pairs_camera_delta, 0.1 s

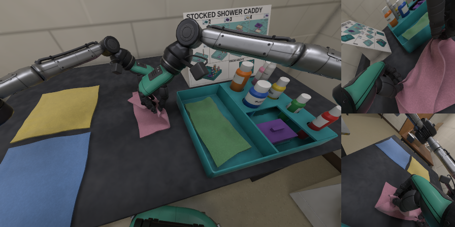R -47 -15 399, 3 64 77, -97 21 -15, 1, tips 15 35 124, 19 51 126, 2 52 126, -13 49 123, -27 49 110. L -91 -105 559, 3 64 77, -97 21 -14, 3, tips 16 -39 124, 22 -57 125, 4 -57 126, -12 -51 122, -28 -53 109. Base. Head 6 37. Camera 387, -2 -64 -77

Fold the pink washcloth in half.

R: position x=+14 y=-4 z=+2 rotation rx=-0.1 ry=+0.1 rz=-0.1 grip=-1 thumb thumb_x=+4 thumb_y=+32 thumb_z=-14 index index_x=+0 index_y=-19 index_z=-9 middle middle_x=+3 middle_y=-11 middle_z=-6 ring ring_x=+0 ring_y=-1 ring_z=-1 little little_x=+0 little_y=+1 little_z=+0 | L: position x=+0 y=+1 z=+0 grip=-3 thumb thumb_x=+1 thumb_y=-14 thumb_z=-5 index index_x=-1 index_y=+9 index_z=-3 middle middle_x=+1 middle_y=+5 middle_z=-3 ring ring_x=+0 ring_y=+0 ring_z=+0 | base forward=+0 left=+0 turn_left=+0.0 | head pan=-0.1 tilt=+0.0
